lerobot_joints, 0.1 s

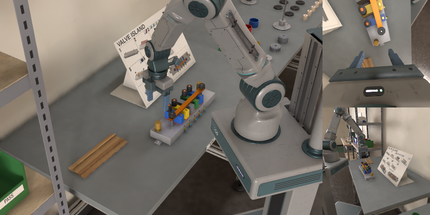R joints -3 28 -51 133 40 35 75, 331 -237 162, 0 0 -100, -44 90 0, 72. Torso joints 601. Base. Camera 692 1003 1148, -23 -75 -62, -96 29 0
{"j1.pos": -2.5, "j2.pos": 28.4, "j3.pos": -50.7, "j4.pos": 132.7, "j5.pos": 40.0, "j6.pos": 34.9, "j7.pos": 75.0, "grip.pos": 65, "t1.pos": 601.5, "forward.pos": 0.0, "left.pos": 0.0, "turn_left.pos": 0.0}

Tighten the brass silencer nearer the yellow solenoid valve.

{"j1.pos": -3.4, "j2.pos": 26.4, "j3.pos": -51.7, "j4.pos": 132.1, "j5.pos": 36.3, "j6.pos": 36.2, "j7.pos": 72.7, "grip.pos": 72, "t1.pos": 601.4, "forward.pos": 0.0, "left.pos": 0.0, "turn_left.pos": 0.0}
